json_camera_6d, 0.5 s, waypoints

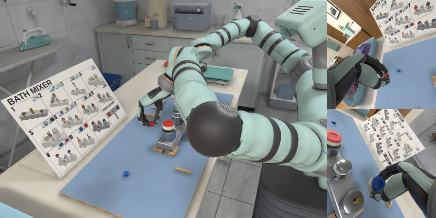R 49 -66 1000, 1 87 50, -100 2 -1, 34, tips 13 15 105, 20 62 105, 5 62 105. L -36 37 720, 3 87 50, 96 -17 23, 9, tips 13 -28 104, 20 -50 105, 5 -50 105. Base. Camera 587, -3 -87 -50
{"right": {"position": [0.049, -0.066, 1.000], "rotation": [0.019, 0.500, -0.866, -1.000, 0.021, -0.009], "gripper": 0.034, "thumb": [0.013, 0.015, 0.105], "index": [0.020, 0.062, 0.105], "middle": [0.005, 0.062, 0.105]}, "left": {"position": [-0.036, 0.037, 0.720], "rotation": [-0.284, -0.470, 0.836, 0.958, -0.167, 0.232], "gripper": 0.009, "thumb": [0.013, -0.028, 0.104], "index": [0.020, -0.050, 0.105], "middle": [0.005, -0.050, 0.105]}, "base": [0.000, 0.000, 0.000]}

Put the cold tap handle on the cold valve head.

{"right": {"position": [0.087, -0.054, 1.002], "rotation": [0.115, 0.488, -0.865, -0.993, 0.078, -0.087], "gripper": 0.019, "thumb": [0.015, 0.032, 0.102], "index": [0.019, 0.054, 0.103], "middle": [0.005, 0.055, 0.103]}, "left": {"position": [-0.036, 0.037, 0.720], "rotation": [-0.285, -0.470, 0.835, 0.958, -0.167, 0.232], "gripper": 0.000, "thumb": [0.012, -0.033, 0.103], "index": [0.020, -0.048, 0.105], "middle": [0.005, -0.046, 0.103]}, "base": [0.000, 0.000, 0.000]}
